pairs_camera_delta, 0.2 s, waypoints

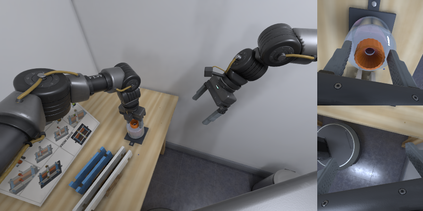R 159 12 560, -50 62 61, -14 -75 65, 110. L -117 87 734, 0 66 75, 91 31 -27, 59. Base. Head -14 49. Camera 709, 0 -66 -75

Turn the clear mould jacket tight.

R: position x=+0 y=+0 z=+0 | L: position x=+0 y=+1 z=+0 rotation rx=+0.0 ry=-13.5 rz=-15.4 | base forward=+0 left=+0 turn_left=+0.0 | head pan=+0.1 tilt=+0.0
